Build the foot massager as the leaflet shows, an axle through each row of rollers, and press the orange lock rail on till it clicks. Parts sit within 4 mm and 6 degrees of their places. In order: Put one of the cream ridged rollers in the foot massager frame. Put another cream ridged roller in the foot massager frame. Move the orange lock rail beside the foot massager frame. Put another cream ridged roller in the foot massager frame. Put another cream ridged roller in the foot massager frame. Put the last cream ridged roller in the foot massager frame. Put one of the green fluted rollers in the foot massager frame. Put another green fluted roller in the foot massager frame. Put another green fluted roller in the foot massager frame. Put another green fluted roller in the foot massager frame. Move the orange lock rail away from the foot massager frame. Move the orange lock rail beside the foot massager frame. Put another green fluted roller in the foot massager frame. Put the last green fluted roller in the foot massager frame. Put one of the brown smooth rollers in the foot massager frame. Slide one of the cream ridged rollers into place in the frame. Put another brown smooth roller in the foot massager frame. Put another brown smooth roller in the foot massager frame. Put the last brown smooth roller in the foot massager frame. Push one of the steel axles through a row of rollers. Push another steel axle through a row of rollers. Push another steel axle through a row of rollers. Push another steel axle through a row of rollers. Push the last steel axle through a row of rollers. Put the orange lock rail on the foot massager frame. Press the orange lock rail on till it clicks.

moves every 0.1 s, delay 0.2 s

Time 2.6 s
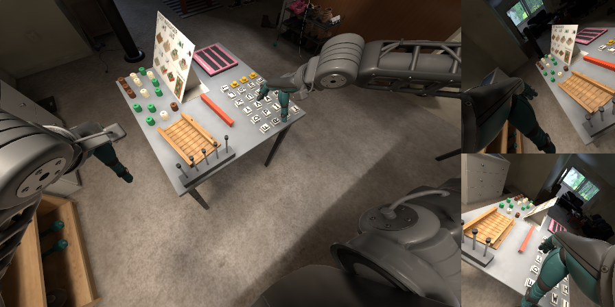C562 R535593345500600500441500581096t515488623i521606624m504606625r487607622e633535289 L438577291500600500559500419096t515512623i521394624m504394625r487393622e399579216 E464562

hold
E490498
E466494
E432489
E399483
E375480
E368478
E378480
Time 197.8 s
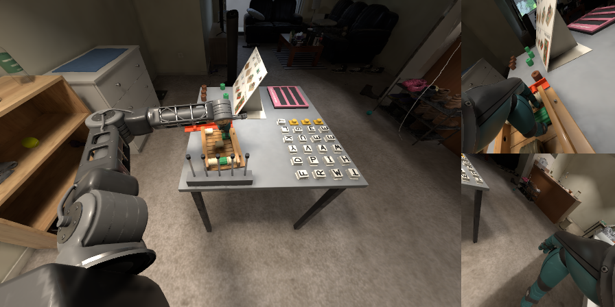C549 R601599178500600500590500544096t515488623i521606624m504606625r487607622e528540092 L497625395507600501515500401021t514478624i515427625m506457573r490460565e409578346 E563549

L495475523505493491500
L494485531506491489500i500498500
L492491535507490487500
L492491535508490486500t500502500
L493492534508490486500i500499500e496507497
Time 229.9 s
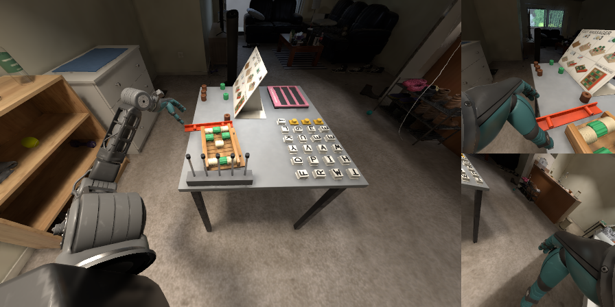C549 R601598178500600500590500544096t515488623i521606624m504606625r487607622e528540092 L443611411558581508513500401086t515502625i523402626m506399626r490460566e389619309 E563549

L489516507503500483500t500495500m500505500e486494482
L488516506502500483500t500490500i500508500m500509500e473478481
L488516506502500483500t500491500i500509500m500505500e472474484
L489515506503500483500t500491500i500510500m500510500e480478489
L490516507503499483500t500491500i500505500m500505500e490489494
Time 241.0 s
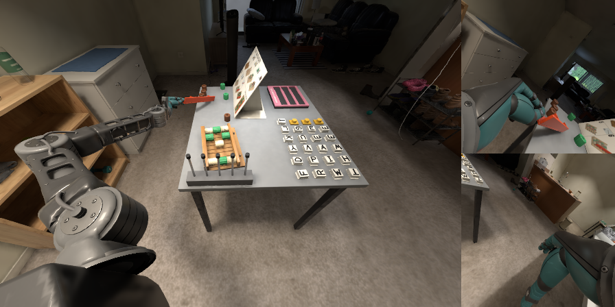C549 R601598178500600500590500544096t515488623i521606624m504606625r487607622e528540092 L437613447570529565567503426000t521451621i523446626m505462618r489456555e379582320 E563549

L498514503508506498500t500476484i491518491m499504497e520559489
L498515504509506498500i492522490m499506497
L498516504509506498500i492521490
L498516505509506497500
L498514504509505497500
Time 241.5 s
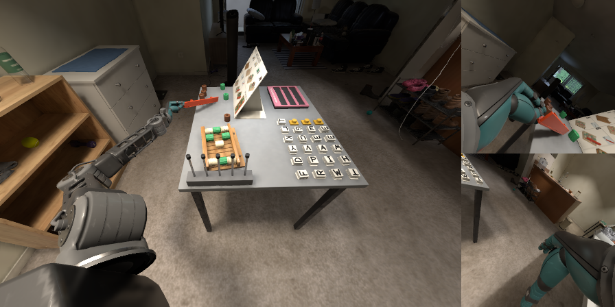C549 R601598178500600500590500544096t515488623i521606624m504606625r487607622e528540092 L437621449578518560559513420000t520448620i526447626m505462618r489456555e387611315 E563549

L499514503508504497500e529526503
L499513501506502497500e523518503
L498512500505501497500e520515502
L499511499505500497500e519513501
L500512499505500497500
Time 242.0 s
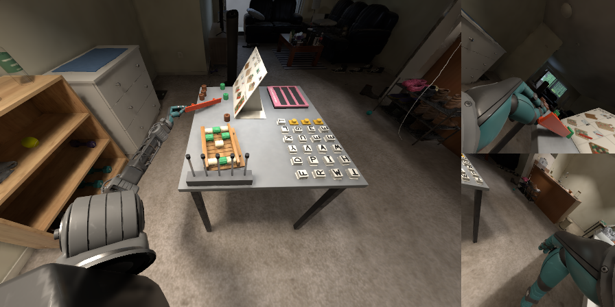C549 R600598178500600500590500544096t515488623i521606624m504606625r487607622e527540092 L436629450583505555553522418000t520449620i526448626m505464618r489456555e405629315 E563549

L499510499505500497500
L499508500503500497500
L500504500502500498500
L500501500
hold
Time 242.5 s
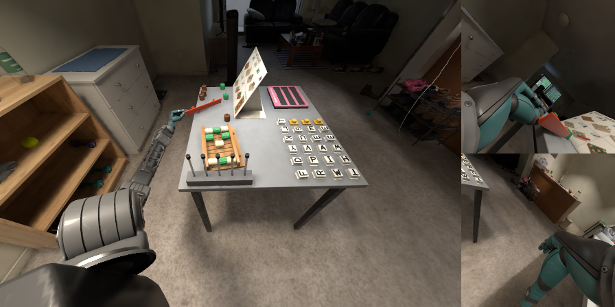C549 R601598178500600500590500544096t515488623i521606624m504606625r487607622e528540092 L436634450583497555554525420000t520449620i526448626m505464618r489456555e412633316 E563549

hold
L500502500
L500505500e497498501
L500507500
L499506500
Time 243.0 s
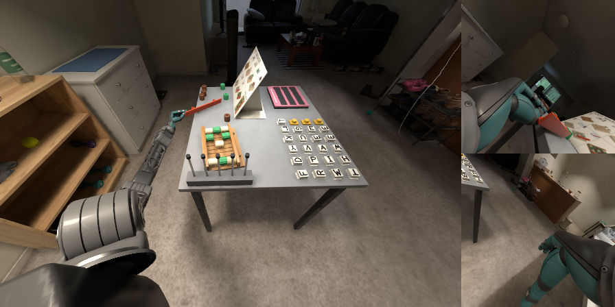C549 R601598178500600500590500544096t515488623i521606624m504606625r487607622e528540092 L436634450583496555554525420000t520449620i526448626m505464618r489456555e412633316 E563549

L498504499
L496504497e494498498
L493503494
L491502493
L490502491
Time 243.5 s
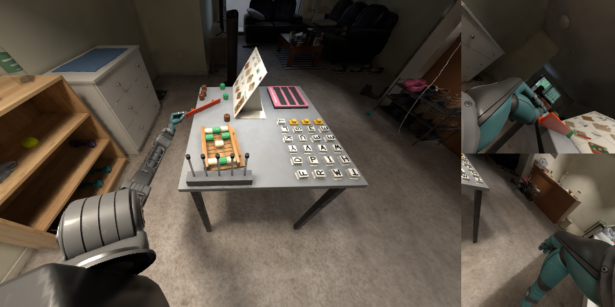C549 R601598178500600500590500544096t515488623i521606624m504606625r487607622e527540092 L435637449583496555554525420000t520449620i526448626m505464618r489456555e411633316 E563549

L491502491e488497493
L490502492
L491501493
L494500495
hold
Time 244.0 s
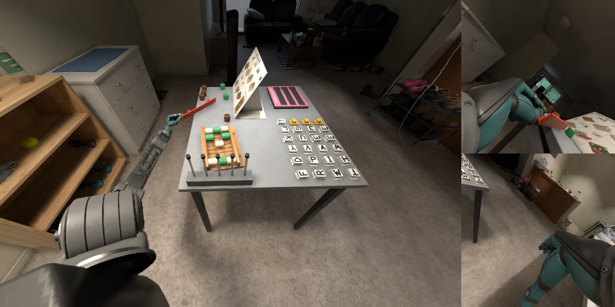C549 R600599178500600500590500544096t515488623i521606624m504606625r487607622e528540092 L430637445583496555554525420000t520449620i526448626m505464618r489456555e405632311 E563549

hold
hold
L505501503e499497504
L511501507e500495507
L514500509e502495510
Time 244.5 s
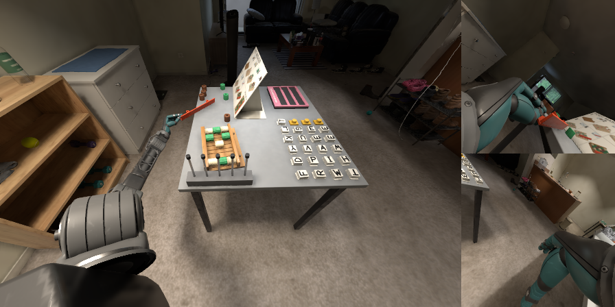C549 R600599178500600500590500544096t515488623i521606624m504606625r487607622e528540092 L430637445583496555554525420000t520449620i526448626m505464618r489456555e405631311 E563549

L515499510e503496510
L514500509e506497510
L513501508e507499509
L509501505e505500505
Le502500502
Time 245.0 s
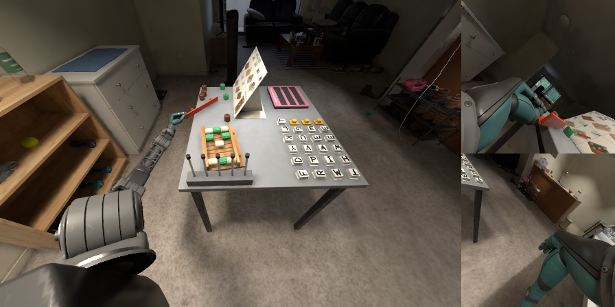C549 R601598178500600500590500544096t515488623i521606624m504606625r487607622e528540092 L436637449583496555554525420000t520448620i526448626m505465617r489456555e407630316 E563549

hold
hold
L498501501t500477485
L497501502t499485491i494515493m500497501r501502503
L496501503t497503500i497501498m501486505r501503506
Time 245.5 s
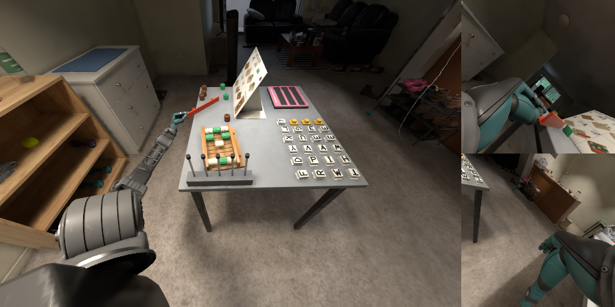C549 R601599178500600500590500544096t515488623i521606624m504606625r487607622e528540092 L438637450583496555554525420000t520448620i526448626m505465617r489456555e408630317 E563549

L496500503t495514504i499498499m502482507r501504508
L496500504t494521504i498493499m503473508r500502507
L496500504t494523505i499493499m501472508r500500505
Lt492522504m500474506
L499500501t496510501m499492501
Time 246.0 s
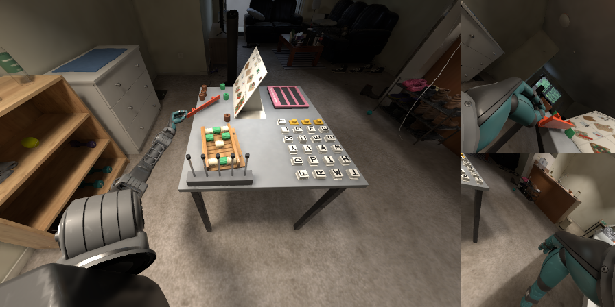C549 R600599178500600500590500544096t515488623i521606624m504606625r487607622e528540092 L436637452583496555554525420001t519460623i524441626m506446623r490460564e408628319 E563549

Lt497506501m500502500
Lt498502500m500506499
Lt499500500
Lm500502500
Lt500498500
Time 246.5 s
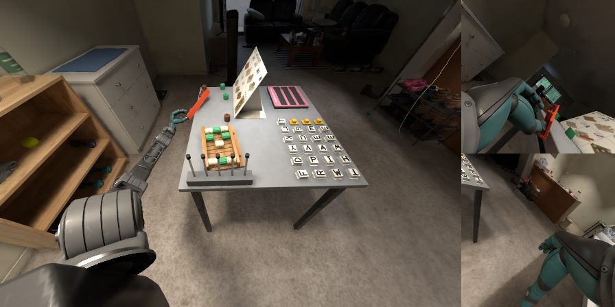C549 R601599178500600500590500544096t515488623i521606624m504606625r487607622e528540092 L435637452583496555554525420023t514474625i524437625m506435625r490460566e408628320 E563549

Lt500497500
Lt500497500
L500498500t500497500
L499496500
L499495500
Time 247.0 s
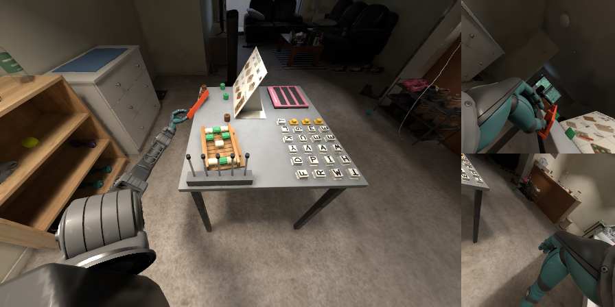C549 R601599178500600500590500544096t515488623i521606624m504606625r487607622e528540092 L435637452583496555554525420019t514471625i524437625m506437626r490460566e408628320 E563549

L499496500
L500496500t500500499
L500495500
L500495500
L499495500
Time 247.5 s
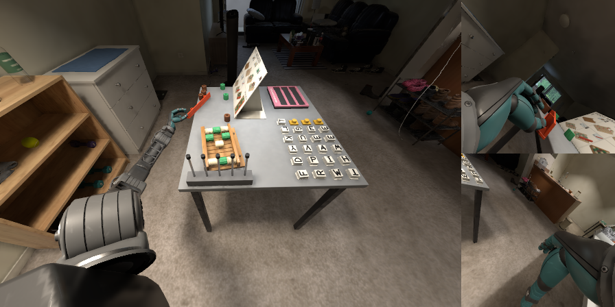C549 R601599178500600500590500544096t515488623i521606624m504606625r487607622e528540092 L435635452583496555554525420017t515469624i524437625m506437626r490460566e407627319 E563549

L499495500
L499496500t500500501
L500498500
hold
hold
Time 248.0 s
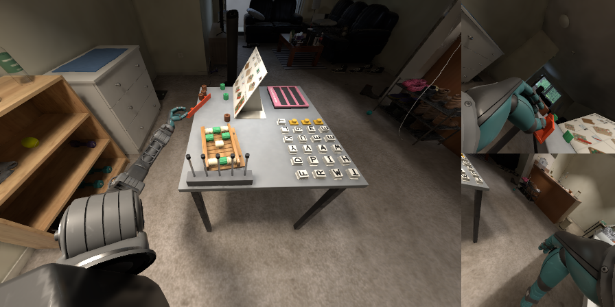C549 R601599178500600500590500544096t515488623i521606624m504606625r487607622e528540092 L435633452583496555554525420018t515469624i524437625m506437626r490460566e406627319 E563549

hold
L495500495
L489499491t500501500
L484499488498499500500
L484498488496499500500t500503500i499498500m500498500
L489499490493497501500
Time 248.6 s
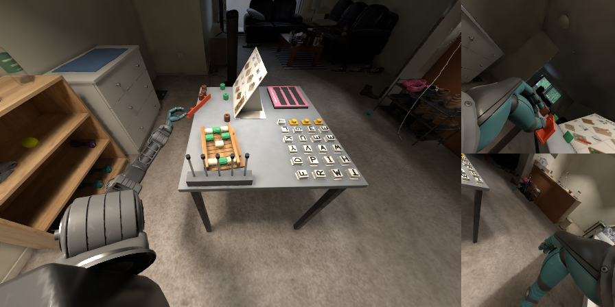C549 R600599178500600500590500544096t515488623i521606624m504606625r487607622e527540092 L431632449583497556555525420018t515470625i524437625m506437626r490460566e402627315 E563549

L495498494490495501500t500503500i500496500m500496500
L499499496488494500500
L500499496487494500500t500503500i500496500m500496500
L500498497488494501500m500498500
L500498497488494501500t500504500i500497500m500497500
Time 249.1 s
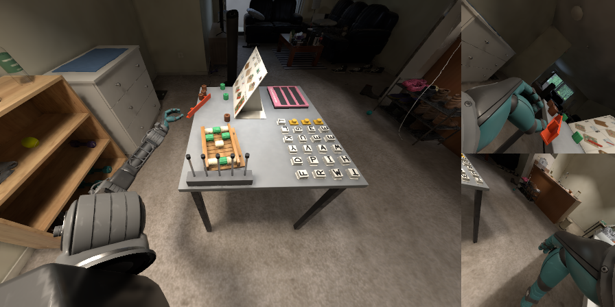C549 R601598178500600500590500544096t515488623i521606624m504606625r487607622e528540092 L428632446578508562561511421026t515474625i524432625m506432626r490460566e393624309 E563549

L501498498488494501500
L501498497487494501500t501504500i500497500m500496500e484479502
L501498497487495500500e484476504
L500499497488495499500t500504500i500496500m500496500e486477505
L500500498488495497500
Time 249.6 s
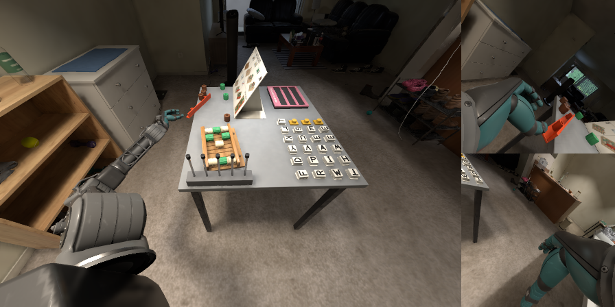C549 R601598178500600500590500544096t515488623i521606624m504606625r487607622e528540092 L428632445572522566568497427034t515478625i524429625m506428626r490460566e388618308 E563549

L501500498488495496500t500504500i500496500m500496500
L501500498488495495500
L502501497489495493500t500504500i500496500m500496500
L501502497490496492500
L501502498491496490500t500504500i500496500m500497500
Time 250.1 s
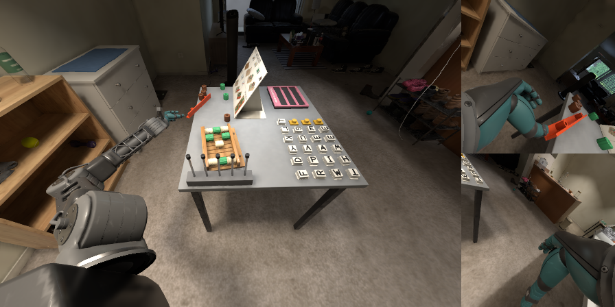C549 R601599178500600500590500544096t515488623i521606624m504606625r487607622e528540092 L428632444568532566573478436044t515483625i524424625m506423626r490460566e382608311 E563549

L501502498492497489500
L501503498493497489500t500504500i500497500m500497500
L500504498493497489500i500498500
L501503498493497488500t500504500i500497500m500496500
L501503498494497488500
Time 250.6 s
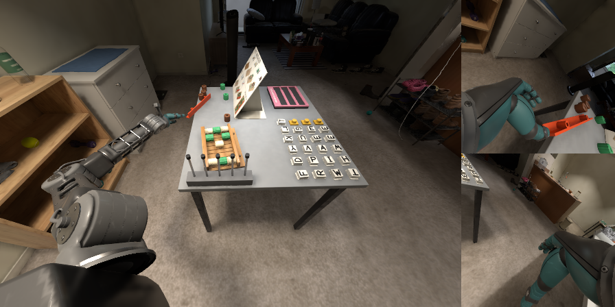C549 R601599178500600500590500544096t515488623i521606624m504606625r487607622e528540092 L428633442569529566571456445054t515488625i524419625m506419626r490460566e381604312 E563549

L501502498494497488500t500503500i500496500m500496500
L500503498493497488500
L501502498493497488500t500504500i500496500m500497500
L501502498494497489500
L502503498494497489500t500504500i500497500m500497500
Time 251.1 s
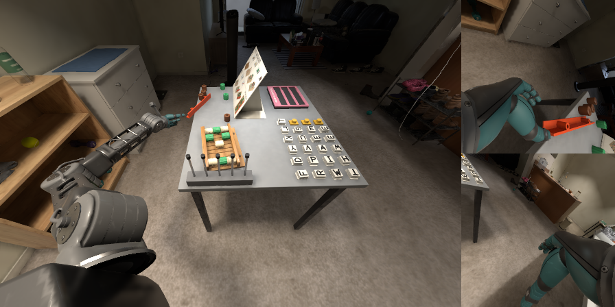C549 R601599178500600500590500544096t515488623i521606624m504606625r487607622e528540092 L429635441571523567562435456062t515492625i524414625m506414626r490460566e381603312 E563549

L501503498494497488500
L501503498493498488500t500503500i500497500m500496500
L501502498493498488500
L501502498494497488500t500504500i500496500m500496500
L501502498494497488500
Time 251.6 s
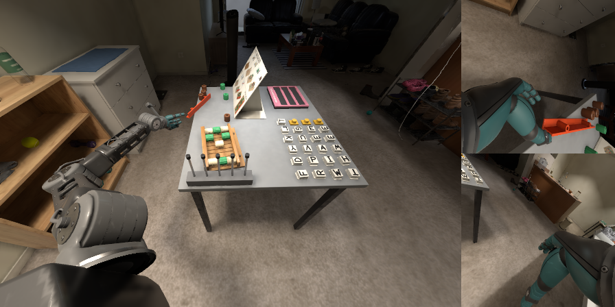C549 R601599178500600500590500544096t515488623i521606624m504606625r487607622e528540092 L430636440572516568549419467071t515496625i524410625m506410626r490460566e381604313 E563549

L501503497493497489500t500504500i500496500m500497500
L501502498493497489500i500498500
L501503498494497488500t500503500i500497500m500497500
L501503498494497488500
L502503497494497488500t501503500i500497500m500496500
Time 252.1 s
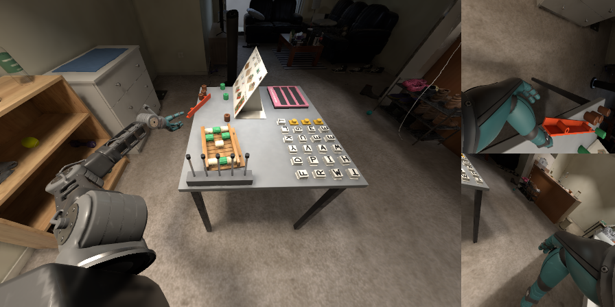C549 R601599178500600500590500544096t515488623i521606624m504606625r487607622e528540092 L430637439570510571533408480081t514501625i524405625m506406626r490460566e382606312 E563549

L502502498493497488500
L501503498493497488500t500503500i500497500m500497500
L501502499494497488500
L502503498494497489500t500502500i500497500m500497500
L501502498495498491500
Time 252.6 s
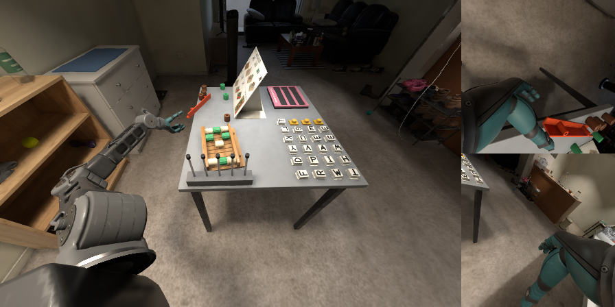C549 R601599178500600500590500544096t515488623i521606624m504606625r487607622e528540092 L431638438568503574513401492090t515506625i524401625m506401626r490460566e384609312 E563549

L501502498496499493500
L500501499498499496500
hold
hold
hold
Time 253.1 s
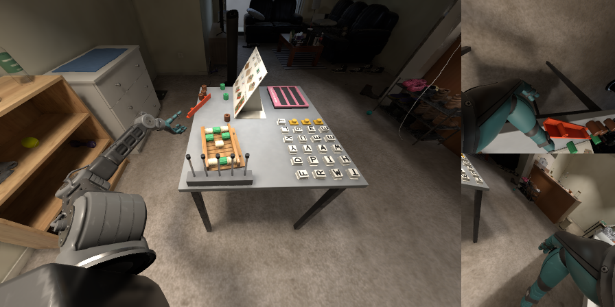C549 R601599178500600500590500544096t515488623i521606624m504606625r487607622e528540092 L431639438565500576500400500093t515507625i524399625m506399626r490460566e385611312 E563549

Lt500501500i498500500m499507499
Lt500502499i496498499m498529493
Lt500504499i493497499m499551472
Lt500504499i493496499m500547457
Lm503527461
hold
Lm500502493
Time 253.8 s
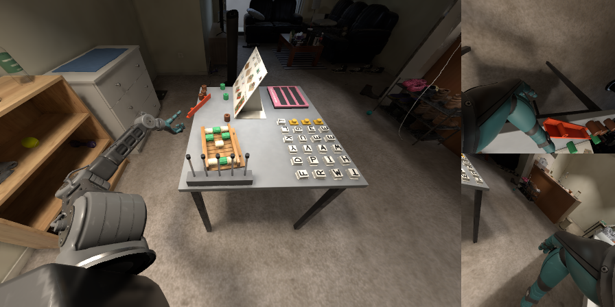C549 R601599178500600500590500544096t515488623i521606624m504606625r487607622e528540092 L431639438565500576500400500074t515510624i517395624m505448600r490460566e385611312 E563549

Lm500501495
L501500501t500495501i500505501
L502500502t500490501m500500497
L503500504t500486501i500509500
L504500506t500487500i500507499
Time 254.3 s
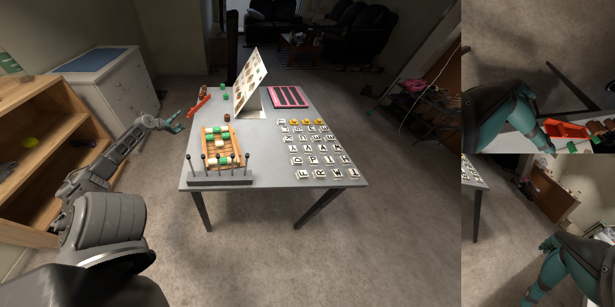C549 R601599178500600500590500544096t515488623i521606624m504606625r487607622e528540092 L431639438565500576500400500069t515511623i515398625m506456576r490460566e385611312 E563549

L505500506t500488500
L505500506t500487500i500509499
L504500505t500487500i500512500e505502506
L504500505t500488500i500512500
L504500505t500490500i500512500
